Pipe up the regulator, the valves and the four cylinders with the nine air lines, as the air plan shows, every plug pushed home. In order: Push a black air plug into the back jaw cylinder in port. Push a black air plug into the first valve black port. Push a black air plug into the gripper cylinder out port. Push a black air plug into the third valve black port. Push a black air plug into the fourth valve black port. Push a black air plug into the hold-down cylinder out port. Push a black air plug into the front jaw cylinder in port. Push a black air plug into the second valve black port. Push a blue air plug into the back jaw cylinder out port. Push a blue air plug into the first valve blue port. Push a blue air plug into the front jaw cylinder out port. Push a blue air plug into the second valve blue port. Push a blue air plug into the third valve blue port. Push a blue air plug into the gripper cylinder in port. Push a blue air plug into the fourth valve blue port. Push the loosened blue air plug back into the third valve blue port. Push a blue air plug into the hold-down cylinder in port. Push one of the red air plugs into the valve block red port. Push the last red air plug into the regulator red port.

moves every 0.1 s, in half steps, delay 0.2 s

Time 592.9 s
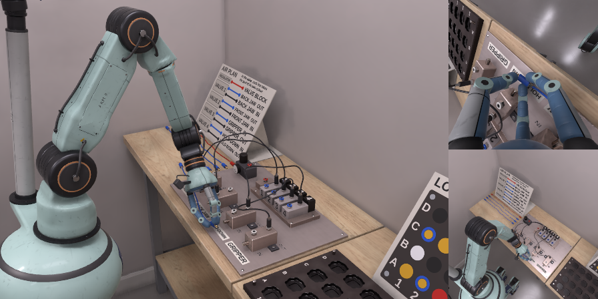C526 R488677509529575441466566567016t500481647i512507651m487507650e445550529

hold
hold
hold
hold
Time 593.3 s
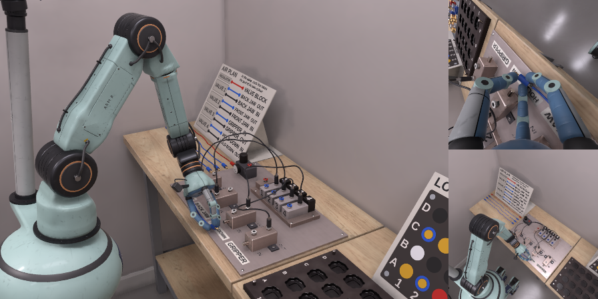C526 R488679509534570437466572561016t500481647i512507651m487507650e446553532

hold
hold
hold
Rt500511500
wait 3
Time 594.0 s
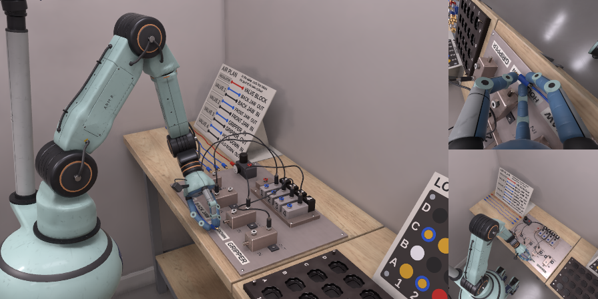C526 R488679509534570437466572561012t500486647i512507651m487507650e446553532

Rt500504499
Rt500505499
hold
hold
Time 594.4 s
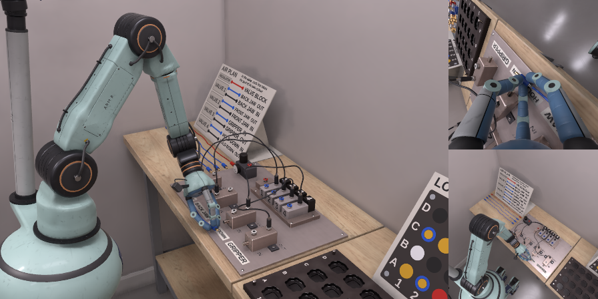C526 R488679509534570437466572561008t500492647i512507651m487507650e446553532

hold
hold
Rt500497500
Rt500496500
